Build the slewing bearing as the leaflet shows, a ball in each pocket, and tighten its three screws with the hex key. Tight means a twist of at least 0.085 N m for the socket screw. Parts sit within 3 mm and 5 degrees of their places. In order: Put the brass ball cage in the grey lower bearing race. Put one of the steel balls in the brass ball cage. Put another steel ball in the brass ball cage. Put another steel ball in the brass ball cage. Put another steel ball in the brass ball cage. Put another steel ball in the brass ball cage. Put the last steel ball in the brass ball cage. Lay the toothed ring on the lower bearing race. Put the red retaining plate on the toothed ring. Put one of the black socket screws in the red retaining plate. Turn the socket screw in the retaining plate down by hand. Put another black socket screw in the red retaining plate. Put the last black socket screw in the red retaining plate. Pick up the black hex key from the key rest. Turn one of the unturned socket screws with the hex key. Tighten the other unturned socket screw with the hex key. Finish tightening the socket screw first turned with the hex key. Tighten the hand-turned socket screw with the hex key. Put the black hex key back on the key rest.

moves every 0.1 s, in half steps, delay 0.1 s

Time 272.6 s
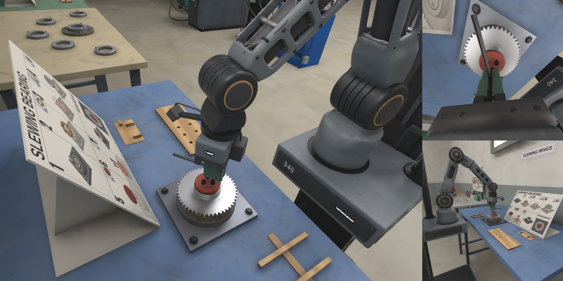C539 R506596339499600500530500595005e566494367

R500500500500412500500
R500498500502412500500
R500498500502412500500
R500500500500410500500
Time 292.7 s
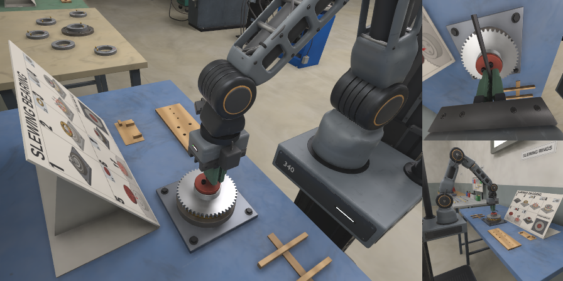C539 R505598339499600500588501547005e565494367

R500508500500560500500
R500508500500560500500
R500506500500560498500
R500508500500560500500
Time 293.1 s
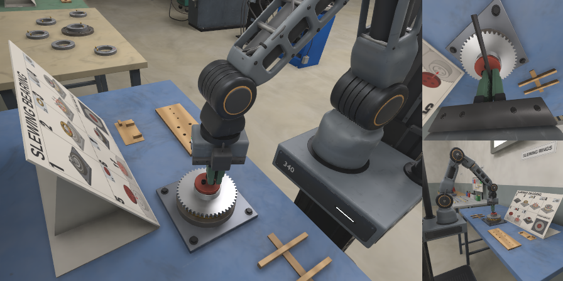C539 R506598339499600500600501507005e565494367

R500508500500560500500
R500508500500558500500
R500502502500544500500
R500498502500518500500
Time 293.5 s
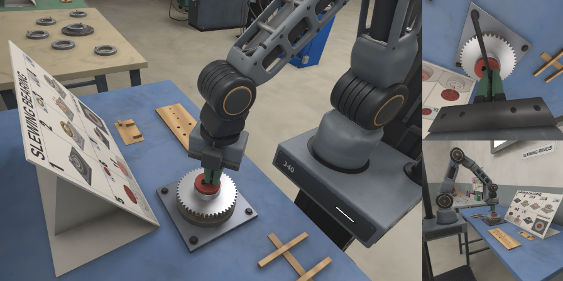C539 R506598339499600501594501465005e565494367

R500498502500500500500
R500498502500492500500
R500496500500492500500
R500494500
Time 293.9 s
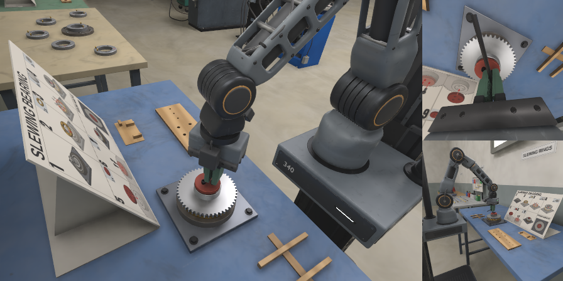C539 R506598339499600500591501460005e565494367

R500494500
R500494500
R500494500
hold
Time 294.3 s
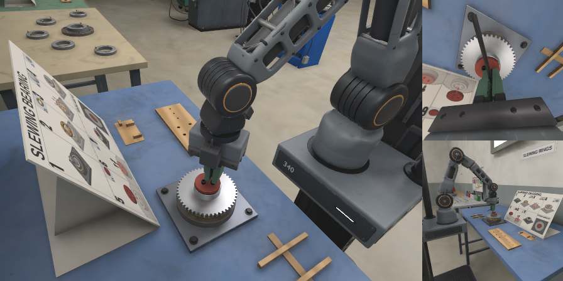C539 R506597339499600500592501461005e566494367

hold
hold
R500500500500494500500
R502500500500486500500
R502500500500476500500
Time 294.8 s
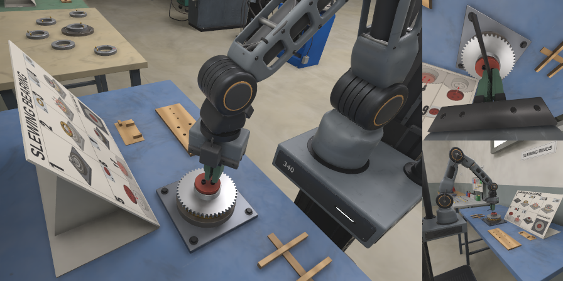C539 R506596339499600500593501463005e566494367

R500500500500468500500
R500500500500462500500
R500500500500460500500
R500500500500460500500
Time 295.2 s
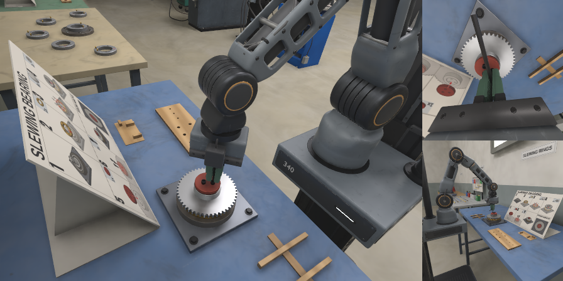C539 R506596339499600500599501484005e566494367

R500500500500460500500
R500498500500460500500
R500498500500460500500
R500498500500460500500
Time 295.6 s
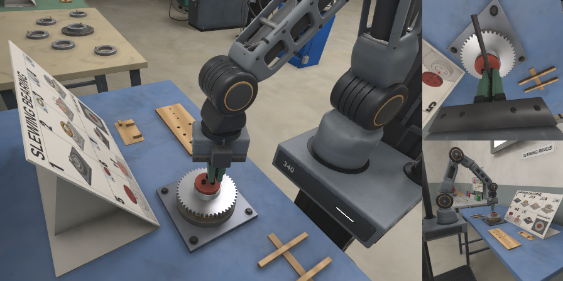C539 R506596339499600500599501513005e566494367

R500500500500460500500
R500500502500460500500
R500500502500460500500
R500500500500460500500
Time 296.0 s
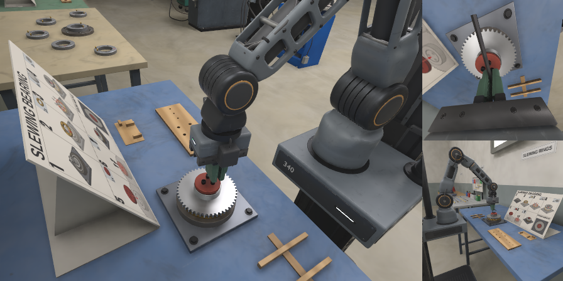C539 R506596339499600500591501541005e566493368

R500498498500460500500
R500498498502460500500
R500498500502460500500
R500500502500460500500
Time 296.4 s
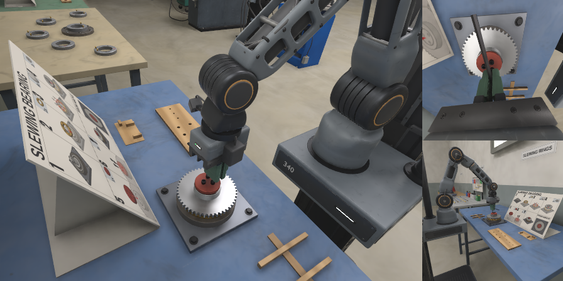C539 R506596339499600500575501566005e566493368

R500500502500460500500
R500500500500460500500
R500500498500460498500
R500500500500460498500
